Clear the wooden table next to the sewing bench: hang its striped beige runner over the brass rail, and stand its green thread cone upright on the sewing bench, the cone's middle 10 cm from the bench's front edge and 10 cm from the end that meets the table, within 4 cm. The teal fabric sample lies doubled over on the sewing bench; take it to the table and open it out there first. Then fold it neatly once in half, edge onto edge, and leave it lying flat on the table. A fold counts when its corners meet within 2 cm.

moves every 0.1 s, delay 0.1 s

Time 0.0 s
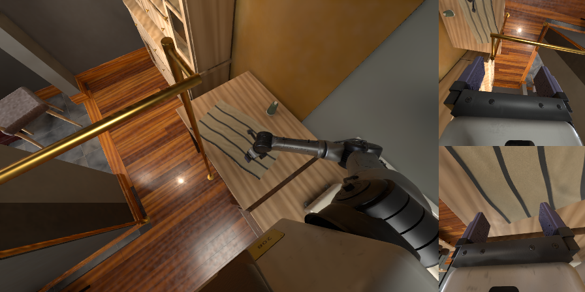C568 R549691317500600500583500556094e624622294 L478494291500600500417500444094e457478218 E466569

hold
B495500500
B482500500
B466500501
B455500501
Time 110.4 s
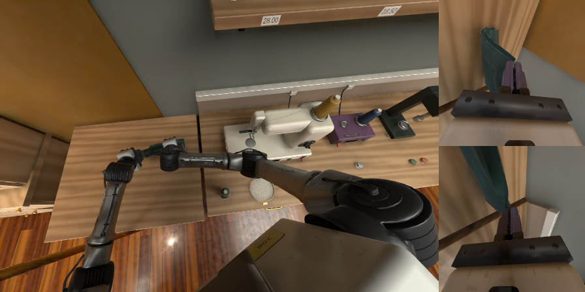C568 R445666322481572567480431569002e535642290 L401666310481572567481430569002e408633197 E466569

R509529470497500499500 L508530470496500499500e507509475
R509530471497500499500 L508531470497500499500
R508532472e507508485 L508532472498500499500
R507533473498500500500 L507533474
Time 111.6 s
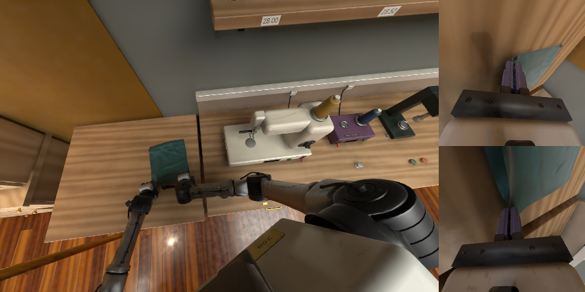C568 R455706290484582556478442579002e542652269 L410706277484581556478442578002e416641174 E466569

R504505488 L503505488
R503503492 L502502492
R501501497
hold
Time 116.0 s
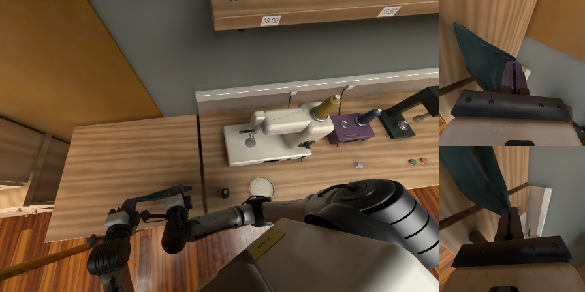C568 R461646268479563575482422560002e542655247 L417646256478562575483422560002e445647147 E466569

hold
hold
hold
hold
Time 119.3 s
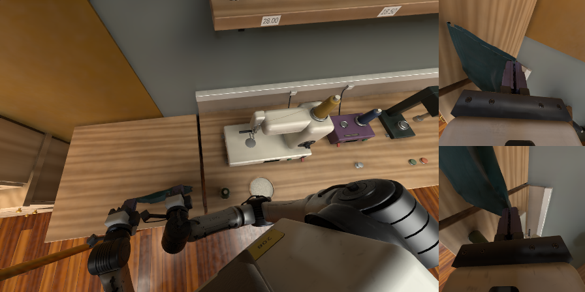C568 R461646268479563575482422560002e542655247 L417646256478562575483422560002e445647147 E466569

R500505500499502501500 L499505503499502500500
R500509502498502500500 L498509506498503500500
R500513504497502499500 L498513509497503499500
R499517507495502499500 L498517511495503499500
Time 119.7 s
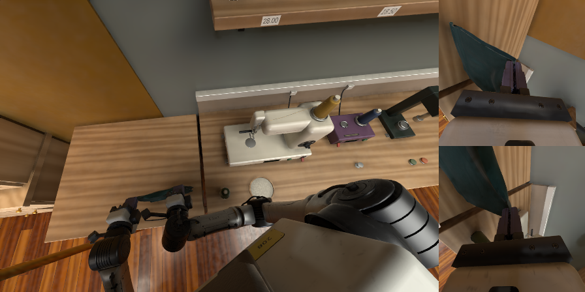C568 R460649269480564574484423562002e542655247 L416650258481564574484423562002e443647148 E466569

R498520511493502498500 L497519513493502498500
R496521515492501498500 L495520516491501498500e493506524
R494521518490500498500 L494521519490500498500e493507530
R494521522488499498500 L494522522488500497500e490506535
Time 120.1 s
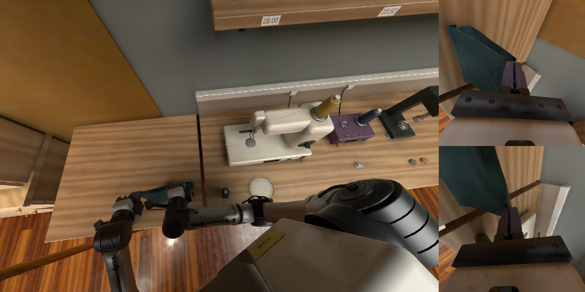C568 R459658274484572567484431571002e543655247 L415658264485573567484431571002e439649155 E466569

R492522524487499497500 L494522524487500497500
R492522526486499497500e491497515 L493522525486499497500
R493522525485499497500e490497521 L493522524485499497500
R493522525485499497500e490496525 L493522524485499497500
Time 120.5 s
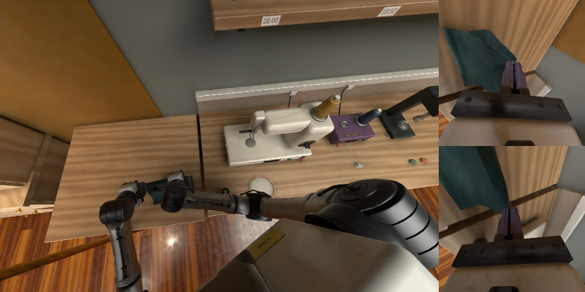C568 R456668285487585551480447583002e540654251 L412668274488585551480448583002e435651171 E466569

R493521525485500496500e488494522 L493522523485499496500
R494520522486500497500e488493517 L494520521486500496500
R494517518487499498500e490494518 L495517518488500497500
R496513513491499498500e493495519 L497512513491500498500
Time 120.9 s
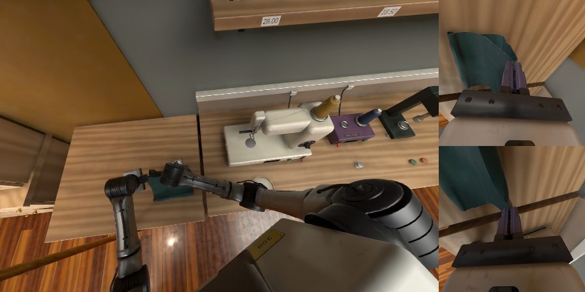C568 R453676294491594534478465591002e535652260 L409676283492594534478465591002e431649189 E466569

R498507509495500498500e496496515 L498507508494500499500
R499503503497500499500e499498508 L499503503
R500501500
hold
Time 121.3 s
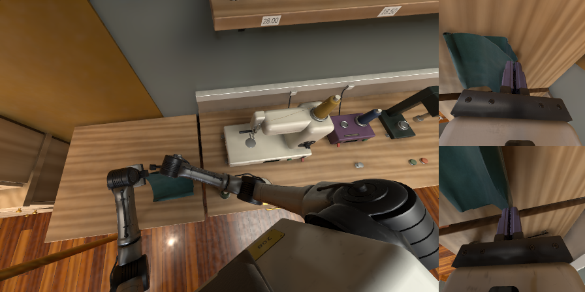C568 R452680298493597524476475594002e533650266 L408680287494597524477475594002e430648197 E466569

L500500500
hold
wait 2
R499502503499500500500 L499502502498499499500
R498505507497499499500 L498504506497499499500
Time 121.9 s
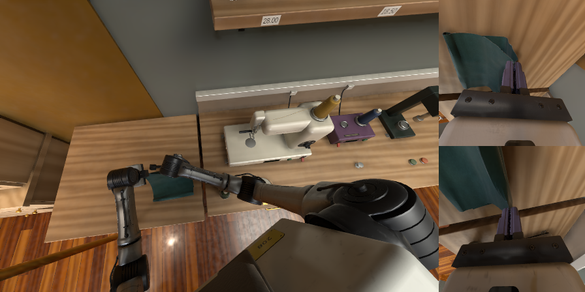C568 R452680298493597524476475594002e533650267 L408680287494597524477475594002e430648197 E466569

R496508514495499498500 L496507512495499499500
R495511518493499498500 L495511515493498498500
R494513522492498498500 L494514518492498498500
R494516523492498498500 L494516520492498498500
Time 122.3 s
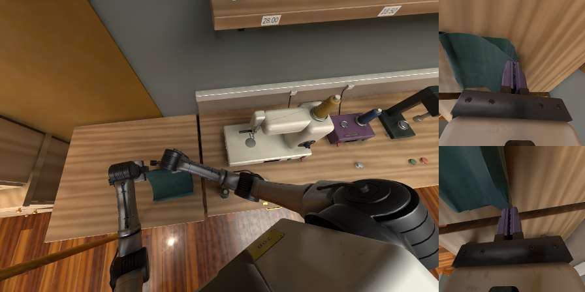C568 R450684303496598517474483595002e530648270 L406684291496598517474482595002e429646205 E466569

R495517522493499498500 L494517519492498498500
R495517519493499498500 L495517517493498498500
R495516516494499499500 L496516514494499499500
R496513513496499499500 L497514511496499499500
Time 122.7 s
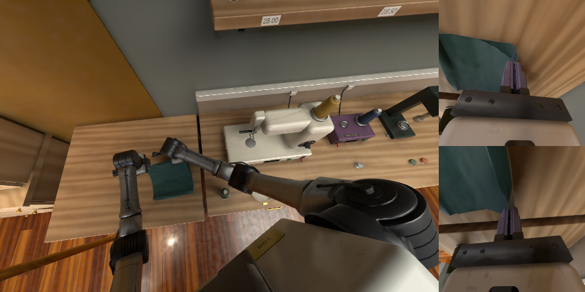C568 R448691313499600505472495596002e523642278 L404691300499600505471495596002e429640219 E466569

R498510509497499499500 L498510508497499499500
R499506506 L499506504
R499503503499500500500 L499502503499500500500
hold
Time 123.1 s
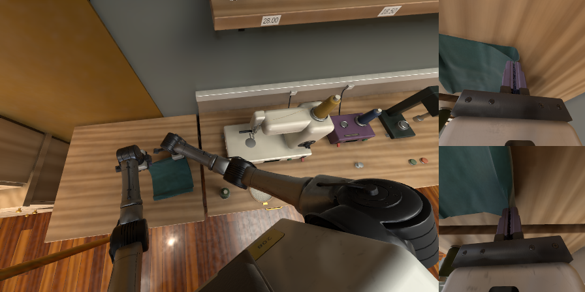C568 R447696317500600501471499596002e520639281 L403696303500600500470500595002e429636227 E466569

L500500500
hold
hold
R500499500
Re501507500 Le500507498
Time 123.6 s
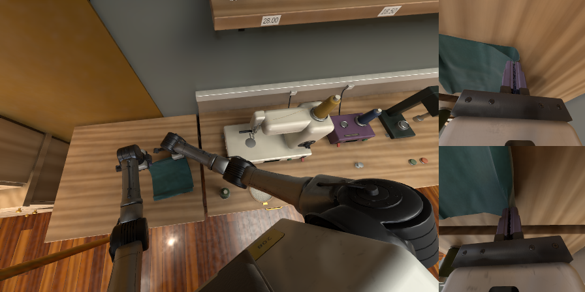C568 R447696317500600500471500596002e519638282 L403696304500600500470500595002e429636228 E466569

Re502513500 L500499500e499513497
Re502516500 Le498516497
R500499500e502517500 Le498516497
Re502519501 Le497518498
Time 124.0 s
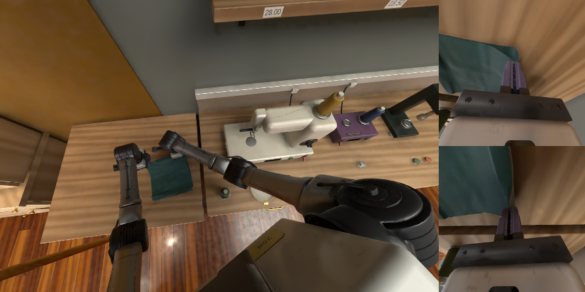C568 R447691317500600500471500596002e520638282 L403691304500600500470500595002e429636227 E466569

Re501519501 Le497519498
Re500518501 L500500500e497518498
R500500500e500516501 Le497516499
Re500514501 Le497513499
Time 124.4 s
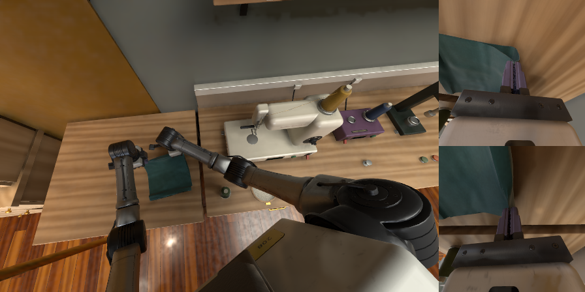C568 R447682317500600500471500596002e520638282 L403683304500600500470500595002e428635226 E466569

R500501500e500510501 L500501500e498510500
Re500506501 Le499506500
hold
hold
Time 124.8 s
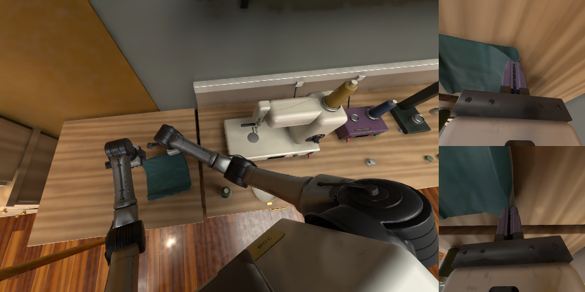C568 R447679317500600500471500596002e520639282 L403679304500600500470500595002e427636226 E466569

hold
hold
R499503501499500500500 L500503501499500500500
R499506503498499500500 L499506503498500499500
R498510506496499499500 L499510506497499499500
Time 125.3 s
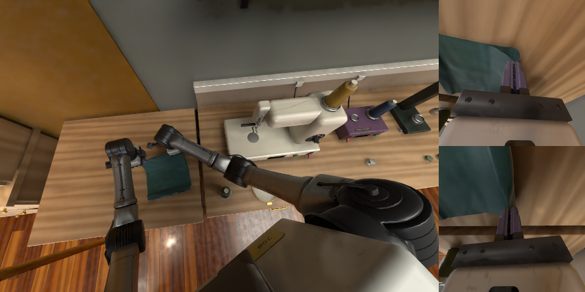C568 R447679318500600499471501596002e520638283 L403680304500600498470502595002e427636226 E466569

R498514509495499498500 L498514507495499499500
R498515509494499498500 L498516508494499498500
R497515509495499499500 L498515509495499498500
R497514509495499499500 L498513508496499499500
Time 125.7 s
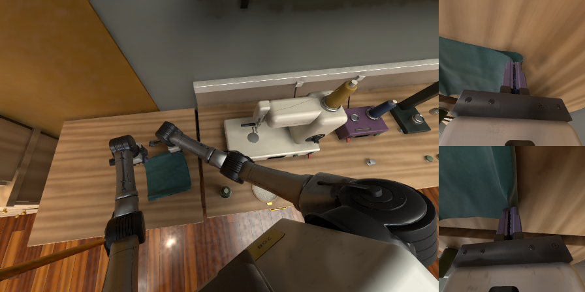C568 R446685321503600491469509595002e517635286 L402686307503600491469509595002e427631233 E466569

R498513508496499499500 L498512507496499499500
R498509507 L499509505
R498505505499500500500 L500505504499500500500
R500503501 L500503500499500500500
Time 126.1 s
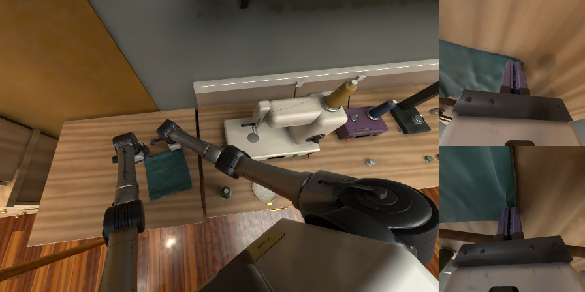C568 R445690324504599487468514594002e512629289 L401690310505599487468514594002e429624242 E466569

hold
L500500500
hold
L500500501
R499500502499499499500 L500500502
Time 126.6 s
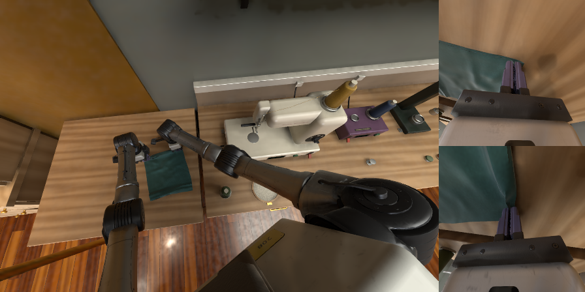C568 R445691324504599486468514594002e511628290 L401691310505599486468515594002e429623243 E466569

R499501504 L499500504
R498501507 L498501507
R498501508 L497501508
R497500507 L498500507
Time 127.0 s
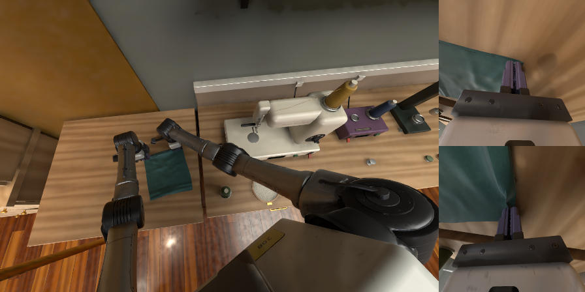C568 R444691326505599485468515593002e509625291 L401691312505599486468515594002e429620247 E466569

R498501505 L499500505
hold
R500500500500500500523 L500500500500500499523
L500500500
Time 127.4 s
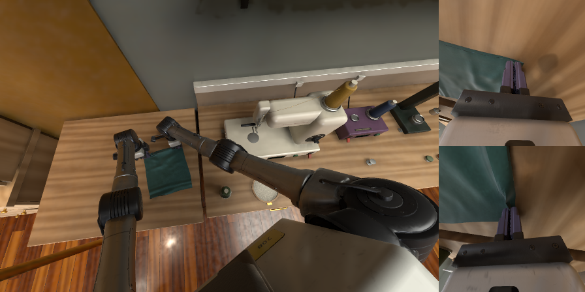C568 R443691328505599485468515593002e507622293 L400691314505599486468515594002e430614251 E466569

R500500500
hold
hold
hold
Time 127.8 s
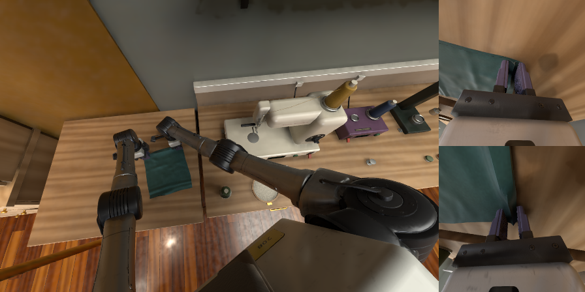C568 R443691328505599486468515593025e507622293 L400691314506599486468515594021e430613252 E466569

hold
hold
R500498500 L500498500e500498500
R500492500e499491500 L500492500e500492500
R500485500e499484500 L500485500e500485500
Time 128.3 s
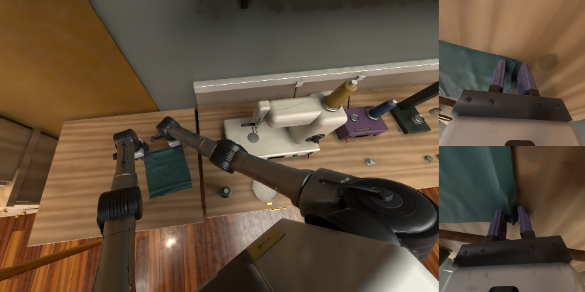C568 R444691328505599485468515593025e507622293 L400691314506599486468515594025e430613252 E466569

R500478500e500480500 L500478500e500483498
R500473500e502480500 L500473500e499485494
R500473500e501480500 L500473499e498484495
R500477500e500479500 L500477499e499481498
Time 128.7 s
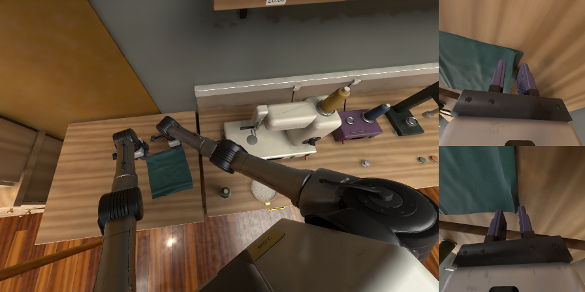C568 R444690328505599486468515593025e508623293 L400690314506599486468515594025e430615251 E466569

R500479499e499478500 L500479500e500478501
R500479500e499478500 L500480500e500477501
R500479500e499478500 L500479500e500479500
R500481500e499477501 L500481500e501476503
